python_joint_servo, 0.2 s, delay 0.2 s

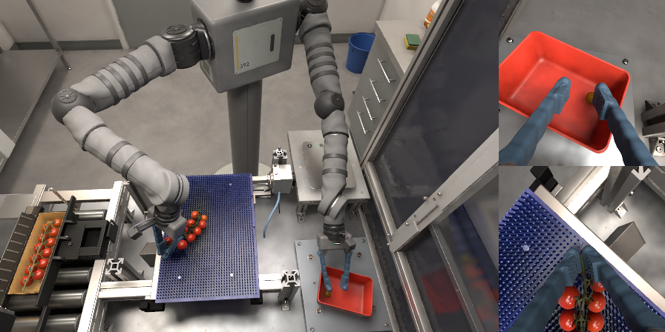R joints 98 73 -109 103 -140 96 69, 512 -524 183, 15 -31 -94, -90 -44 0, 3. L joints 64 -12 -83 21 51 -26 -144, 807 -102 59, 71 -32 -62, -41 -91 0, 31. Camera 890 -452 1033, -51 27 -82, 47 88 0
right.servo_j([1.704, 1.268, -1.910, 1.796, -2.438, 1.669, 1.202])
right.gripper.move(0.003)
left.servo_j([1.123, -0.210, -1.447, 0.374, 0.898, -0.446, -2.516])
left.gripper.move(0.031)

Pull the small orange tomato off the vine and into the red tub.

right.servo_j([1.704, 1.268, -1.910, 1.796, -2.439, 1.670, 1.203])
right.gripper.move(0.000)
left.servo_j([1.129, -0.146, -1.456, 0.513, 0.826, -0.519, -2.382])
